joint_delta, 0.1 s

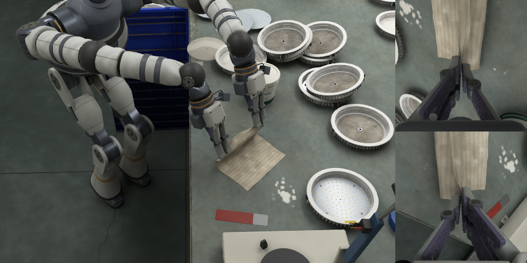R joints 133 1 62 34 112 66 -58, 678 -74 831, 41 6 -91, 91 -2 41, 2. L joints 133 2 61 35 -66 -65 -60, 677 82 833, 40 -6 -91, -92 -1 -40, 2. Torso joints 345. Camera 1235 -724 1761, -50 50 -71, 72 70 -2

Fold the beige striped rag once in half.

R479506482512458396527504 L484509474524463610532498
